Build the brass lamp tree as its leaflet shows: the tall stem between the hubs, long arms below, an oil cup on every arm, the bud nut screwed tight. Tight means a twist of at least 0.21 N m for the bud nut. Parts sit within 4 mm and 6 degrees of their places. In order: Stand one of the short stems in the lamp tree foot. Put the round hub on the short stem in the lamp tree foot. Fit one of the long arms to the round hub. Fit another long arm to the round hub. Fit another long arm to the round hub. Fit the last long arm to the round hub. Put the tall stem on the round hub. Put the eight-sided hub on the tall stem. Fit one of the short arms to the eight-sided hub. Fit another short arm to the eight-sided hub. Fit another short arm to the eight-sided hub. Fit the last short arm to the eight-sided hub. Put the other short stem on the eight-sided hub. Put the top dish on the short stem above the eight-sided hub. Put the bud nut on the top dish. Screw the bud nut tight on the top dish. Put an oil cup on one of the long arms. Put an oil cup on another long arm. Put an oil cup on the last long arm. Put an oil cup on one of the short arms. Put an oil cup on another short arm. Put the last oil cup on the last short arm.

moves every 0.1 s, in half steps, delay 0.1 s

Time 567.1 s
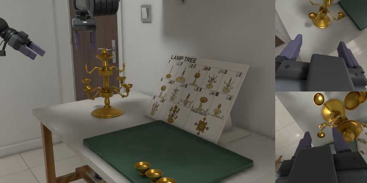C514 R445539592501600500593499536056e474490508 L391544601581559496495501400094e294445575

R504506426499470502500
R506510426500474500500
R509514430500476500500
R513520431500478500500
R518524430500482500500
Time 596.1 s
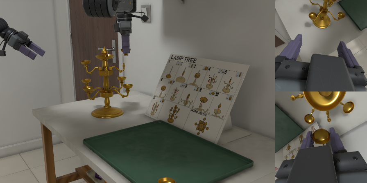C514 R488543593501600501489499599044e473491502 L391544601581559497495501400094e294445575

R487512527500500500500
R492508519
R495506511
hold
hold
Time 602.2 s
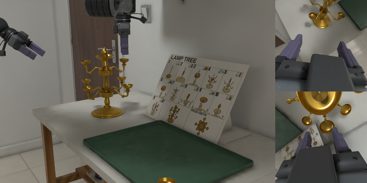C514 R487544593501600501489499599056e474491503 L391544601581559497495501400094e294445575

R514512427500514500500
R512520426500518500500
R512526426500522500500
R510528428500526500500
R511528426500526500500
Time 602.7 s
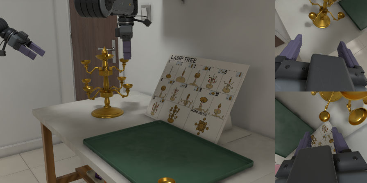C514 R491548570501600501507499600056e470490480 L391544601581559497495501400094e294445575

R511528426500524500500
R509528425499524502500
R509526425499526502500
R508526427500526500500
R510526428498524499500
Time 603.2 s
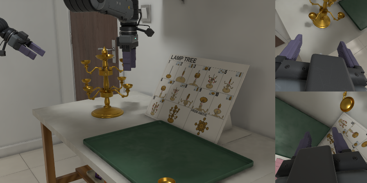C514 R494556549501600501531499595056e466485462 L391544601581559497495501400094e294445575

R510526428498524499500
R509526430500526500500
R510526428500524500500
R510528428500524500500
R514526427500522500500e463474472
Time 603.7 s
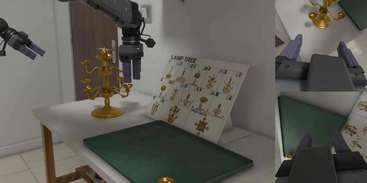C514 R497563531501600500551500586056e461479452 L391544601581559497495501400094e294445575

R514522427500520500500
R514522427500518500500
R517522426501516498500e463480491
R519520426501516498500
R519522426500516500504
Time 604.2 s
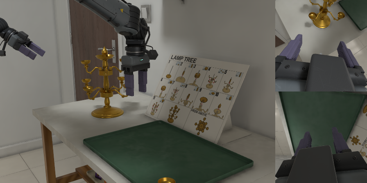C514 R501569510501600500566499575056e450472447 L391544601581559497495501400094e294445575

R519522426500516500500
R517522426500516500500
R517522426498516499500
R518522428498516499497
R518522428500518500500
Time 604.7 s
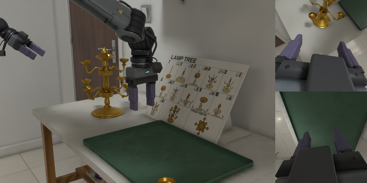C514 R506576487501600500578499562060e445469446 L391544601581559497495501400094e294445575

R516522428500518500500e500498500
R516522428500516500500
R516522428500516500500
R517522426500516500500
R517522426500516500500
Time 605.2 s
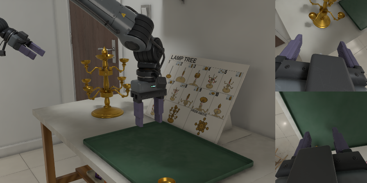C514 R511582466501600500587500549057e448469445 L391544601581559497495501400094e295445575

R517522426500516500500e518506495
R517522426500516500500
R518522428500516500500
R519522426498516499500
R517524426498516499500
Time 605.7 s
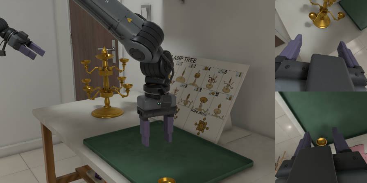C514 R515588447500600500593500536057e453470443 L391544601581559497495501400094e294445575

R515524431500516500500
R515526440500514500500
R511528451498510499500
R505534470498506499500
R504538487
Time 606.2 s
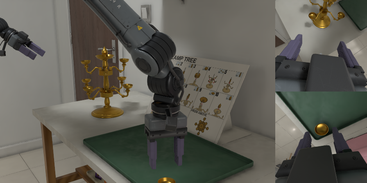C514 R519597428501600499597499522057e466473442 L391544601581559497495501400094e294445575

R503540497
R500540500500500500500
R500532500
R500524500
R500514500
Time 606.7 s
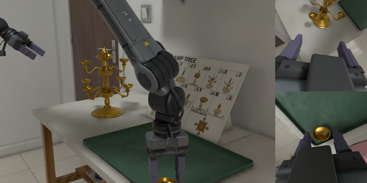C514 R520607428501600499598499522057e476477446 L391544601581559497495501400094e294445575

hold
hold
R500500500500500500460
R500500500500500500460
R500500500500500500460
R500500500500500500460
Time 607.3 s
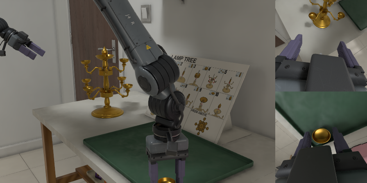C514 R519608428501600499598499522045e477477446 L391544601581559497495501400094e294445575

R500500500500500500490
R500500500500500500490
R500500500500500500490
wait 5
R500496500
R500488500
R500478500e473494494
R500466500
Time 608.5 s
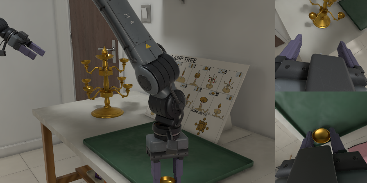C514 R520607428501600499598499522044e475476446 L391544601581559497495501400094e294445575

R499460502
R499458510
R497462524
R493472542
R490478558
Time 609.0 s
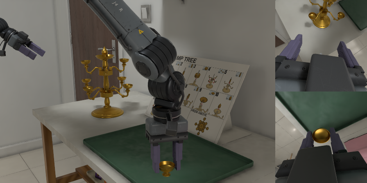C514 R519595432501600499598499522044e462472443 L391544601581559497495501400094e294445575

R489482570
R488484574e459506523
R489486576
R488486580
R486484577
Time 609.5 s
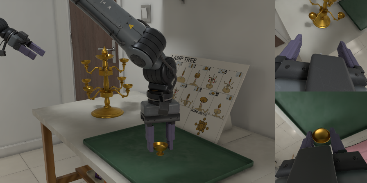C514 R516591449501600499598499522044e453473447 L391544601581559497495501400094e294445575

R487484576
R489484576
R491484577e490500505
R488484578
R488484574e500500500
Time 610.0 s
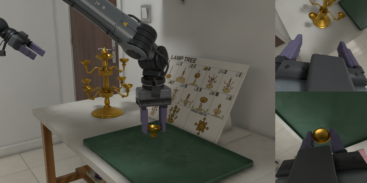C514 R513586471501600499598499522044e447474451 L391544601581559497495501400094e294445575

R487484576e508500494
R488484574
R487484576
R486484577
R489482576
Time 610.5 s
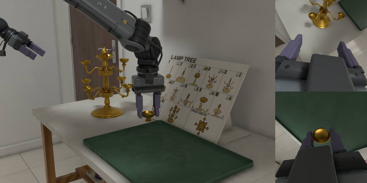C514 R509581494501600499598499522044e448475453 L391544601581559497495501400094e294445575

R489482576
R489484576
R489484576
R488482574
R486482573
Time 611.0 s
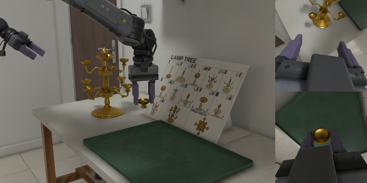C514 R506577516501600499598499522044e452479457 L391544601581559497495501400094e294445575

R481478569
R475470566
R469466559
R464464556
R461462553
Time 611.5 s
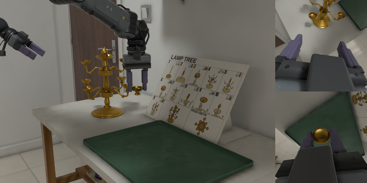C514 R499569534501600499598499522044e460482458 L391544601581559497495501400094e294445575

R461462553
R460462555
R459462556
R458462554
R458460554
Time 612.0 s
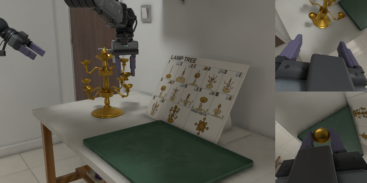C514 R488558549501600499598499522044e471485463 L391544601581559497495501400094e294445575

R460460555
R462460553
R462460553
R461464551
R464476548
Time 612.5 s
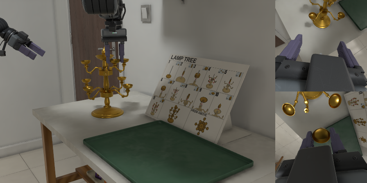C514 R478548563501600499598499522044e477489472 L391544601581559497495501400094e294445575

R469488540
R474498530
R482504517
R491504510
R496502505
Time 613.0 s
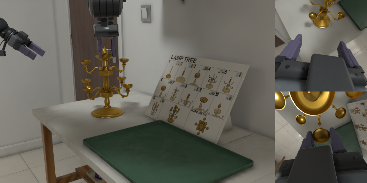C514 R470545573501600499598499522044e479491483 L391544601581559497495501400094e294445575

hold
hold
hold
R498504499
R497508501
R497508501
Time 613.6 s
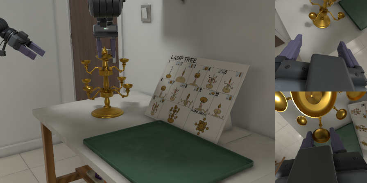C514 R470546573501600499598499522044e479491483 L391544601581559497495501400094e294445575

R497508501
R498510499
R500510500
R500508500
R500508500
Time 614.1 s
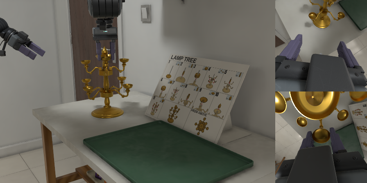C514 R469548573501600499598499522044e478491483 L391544601581559497495501400094e294445575

R500510500
R500508500
R500506500
R500504500
R500504500
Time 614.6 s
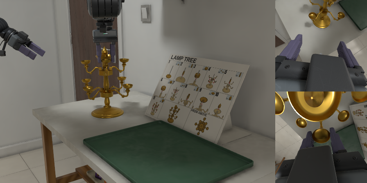C514 R469551573501600499598499522044e478491483 L391544601581559497495501400094e294445575

R500504500
R500504500
hold
R500504500
hold
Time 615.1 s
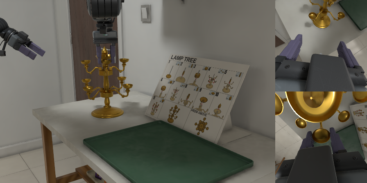C514 R469552573501600499598499522044e478491483 L391544601581559497495501400094e294445575

R500504500
R500504500
R500504500
R500504500
hold
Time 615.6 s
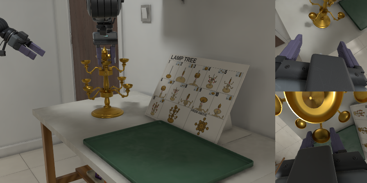C514 R469553573501600499598499522044e477491483 L391544601581559497495501400094e294445575

R500502500
R500504500
R500504500
R499504502
hold
